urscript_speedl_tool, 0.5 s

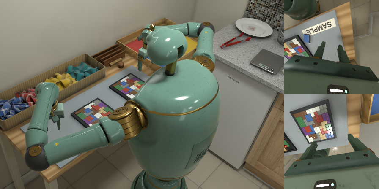R 116 1054 1432, 0 100 -1, 68 1 74, 101. L -304 1054 924, 0 100 0, -96 0 -26, 41. Base. Camera 1215, 6 67 74, 100 -9 0

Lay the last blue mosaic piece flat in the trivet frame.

speedl(in_tool([0.008, 0.048, -0.012, 0.00, 0.00, 0.00]), a=5) # right
rq_move(22) # right
speedl(in_tool([0.000, 0.000, 0.000, 0.00, 0.00, 0.00]), a=5) # left
rq_move(160) # left
set_base([0.000, 0.000, 0.000])
